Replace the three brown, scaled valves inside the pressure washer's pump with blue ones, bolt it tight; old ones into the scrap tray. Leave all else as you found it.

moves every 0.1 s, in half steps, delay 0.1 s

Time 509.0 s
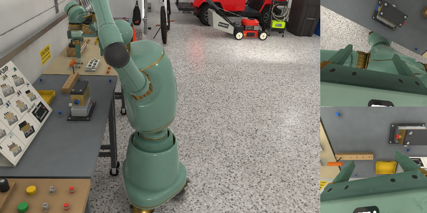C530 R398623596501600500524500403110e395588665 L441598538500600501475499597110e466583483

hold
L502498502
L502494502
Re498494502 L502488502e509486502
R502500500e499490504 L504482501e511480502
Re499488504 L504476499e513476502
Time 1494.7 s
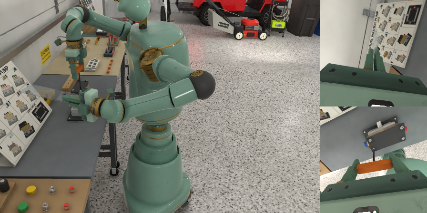C530 R413627535501600500511500599079e402573607 L419619464406501535501600500005e537592444

R500508500
R500508500500504500500
R500506500500504500500
R500506500500504500500
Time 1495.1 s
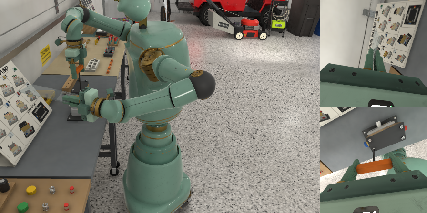C530 R413627535501600500513500599079e402573607 L419619464406501535501600500005e537592444

R500508500500506500500
hold
R500506500500504500500
R500506500500504500500
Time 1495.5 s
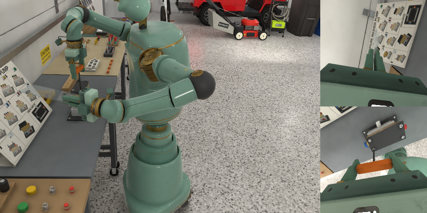C530 R413627535501600499516500599079e402573607 L419619464406501535501600500005e537592444

R500506500500506500500
R500508500
R500508500500504502500
R500506498502506502500
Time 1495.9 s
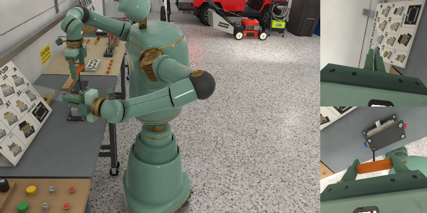C530 R413627535501600499518501598079e402573607 L419619464406501535501600500005e537592444

R500506498502508500500
R500506500500508500500
R500508500500508500500
R500508500500506500500
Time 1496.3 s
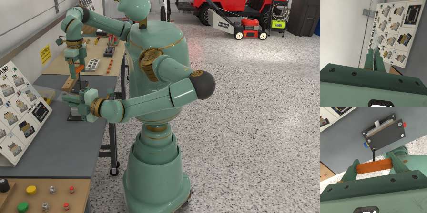C530 R413627535501600500522500598079e402573607 L419619464406501535501600500005e537592444

R500506500500506500500
R500506500500506500500
hold
R500500500500498500500
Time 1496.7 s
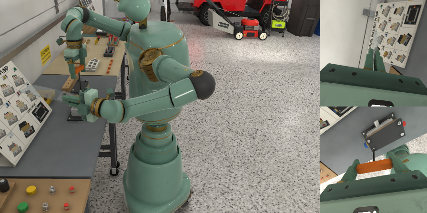C530 R413627535501600500525500597079e402573607 L419619464406501535501600500005e537592444

hold
hold
hold
hold
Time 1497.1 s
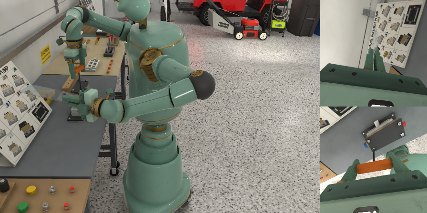C530 R413627535502600499523500597079e402573607 L419619464406501535501600500005e537592444

R500500500500496500500
R500498500500484500500
R502498500500474502500
R502500500500470502500
R500500500500474500500
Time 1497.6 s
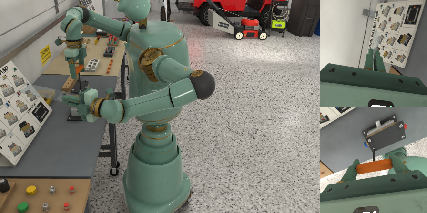C530 R413627535502600500513500599079e402573607 L419619464406501535501600500005e537592444

R500500500500482500500
R500498502498488500500
hold
R500496500500500500500
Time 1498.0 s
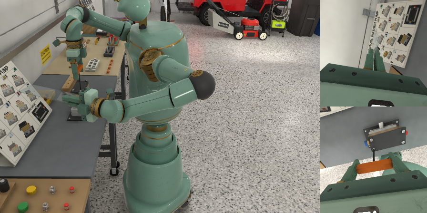C530 R413627535501600500498500600079e403572607 L419619464406501535501600500005e537592444

R500492498
R500492498
R500492500
R501492504
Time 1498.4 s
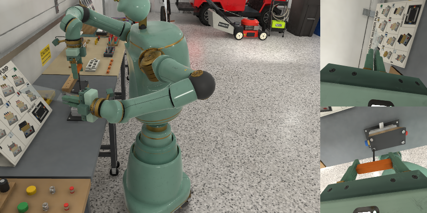C530 R413625534502600500498500600079e403572606 L419619464406501535501600500005e537592444

R503494504
R502496502
hold
hold
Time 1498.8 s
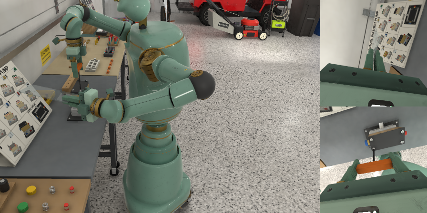C530 R413624535501600500498500600079e403571607 L419619464406501535501600500005e537592444

hold
R494496499500502500500
R486494499
R473496499500506500500
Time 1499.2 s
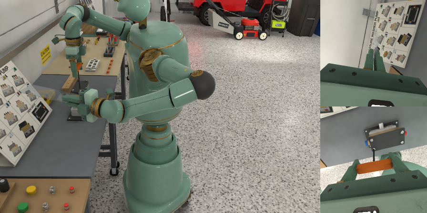C530 R412624534502600500499500600079e403571607 L419619464406501535501600500005e537592444

R463500499500508500500
R469504500500506502500
R480504502498504502500
hold
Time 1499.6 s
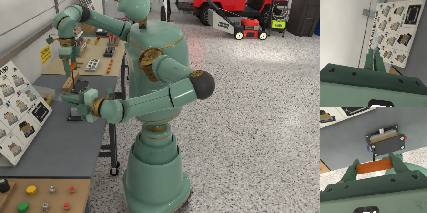C530 R406624534501600500503500600079e403571607 L419619464406501535501600500005e537592444

R498500500500500500500
hold
hold
R500498502
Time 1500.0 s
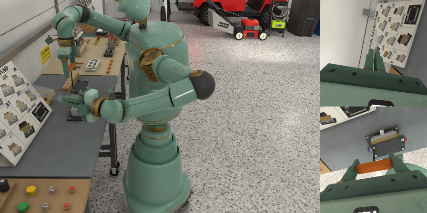C530 R405625534501600500504500600079e403572607 L419619464406501535501600500005e537592444

hold
R498500502
hold
R498502500
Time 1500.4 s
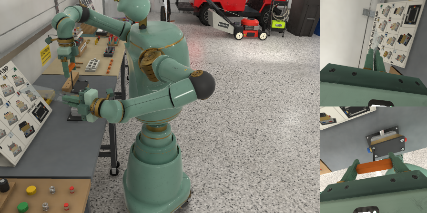C530 R404625534501600500504500600079e403572607 L419619464406501535501600500005e537592444

hold
hold
R500502502
R500504502
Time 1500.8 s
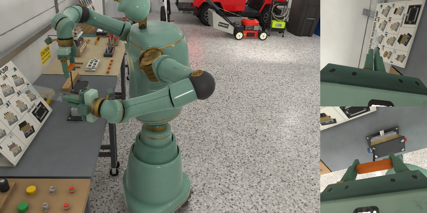C530 R404625534501600500504500600079e403572607 L419619464406501535501600500005e537592444

R500506502
R500506500
R500508500
R500508500
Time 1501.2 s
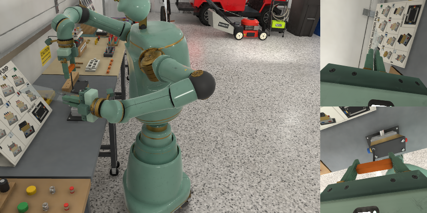C530 R404626534501600500504500600079e402573607 L419619464406501535501600500005e537592444

hold
hold
R500498502
hold
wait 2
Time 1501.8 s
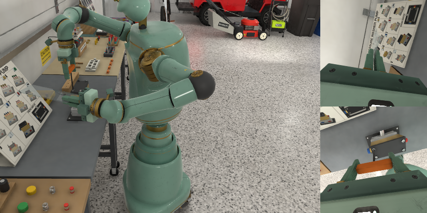C530 R404627534501600500504500600079e402573607 L419619464406501535501600500005e537592444

R500500500
hold
R498502500500502500500
R498504500500506500500
R500506500500508502500
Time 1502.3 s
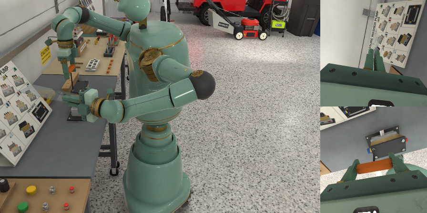C530 R404627534502600500505500600079e402573607 L419619464406501535501600500005e537592444

R500506502500510502500
R498506502500510500500
R498508502500510500500
R500508502500510502500
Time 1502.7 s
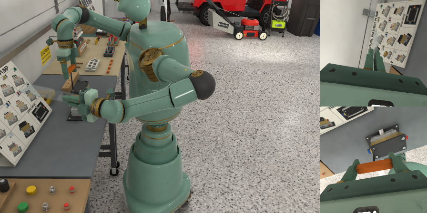C530 R404627535502600499512500599079e402573607 L419619464406501535501600500005e537592444

R500508502500508502500
R498508500502508500500
R498506500502510500500
R498508502500510500500
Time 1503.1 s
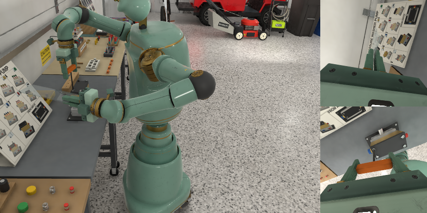C530 R404627534502600500518500598079e402573607 L419619464406501535501600500005e537592444

R500508502500510502500
R500508502500510502500
R498506502500510500500
R498508500502510500500
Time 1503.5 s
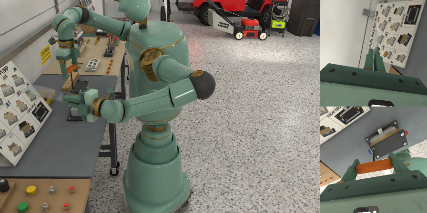C530 R404627535501600499525501597079e402573608 L419619464406501535501600500005e537592444

R498508500502510500500
R498506502500510500500
hold
R500508502500504502500
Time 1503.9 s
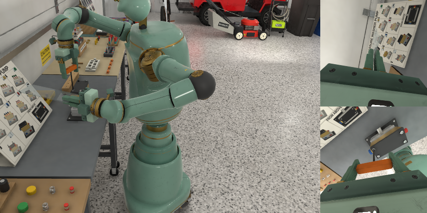C530 R404627535502600499531501595079e402574608 L419619464406501535501600500005e537592444

R500508500502504502500
R498508500502504500500
R498506502500504500500
R498506502500506500500
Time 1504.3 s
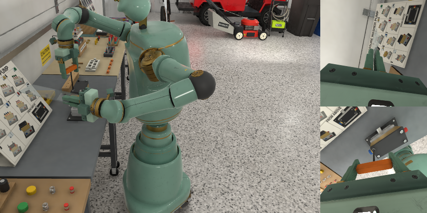C530 R404627535502600499533500594079e402574608 L419619464406501535501600500005e537592444

hold
R500508500502504502500
R500508500502504502500
R500508502500504502500
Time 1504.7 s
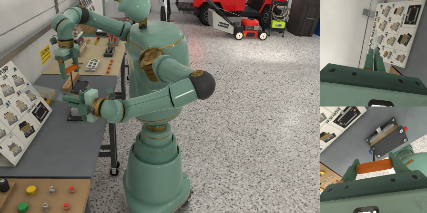C530 R404627535501600499535500594079e402574608 L419619464406501535501600500005e537592444

R498506502500504500500
R498506502500504500500
R498508502500506500500
hold
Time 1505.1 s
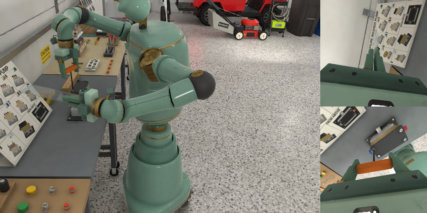C530 R404627535502600499537501593079e401574608 L419619464406501535501600500005e537592444

R500508500502504502500
R500506500502504502500
hold
R498508502500506500500
